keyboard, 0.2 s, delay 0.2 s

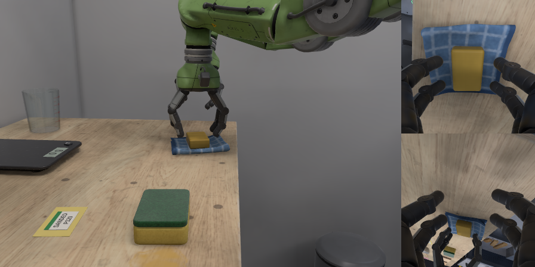R -11 166 970, -15 90 -41, 95 24 18, 59, tips 18 -38 146, 18 38 146, -18 38 146, -18 -38 147. L -7 199 778, -1 100 2, -99 -1 -15, 63, tips 18 40 146, 18 -40 146, -18 -39 146, -18 39 147. Camera 240, 0 26 97, 100 0 0

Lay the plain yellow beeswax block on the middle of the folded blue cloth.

L> d16 r25 s22 i1 j1 z10 index 0 -1 0
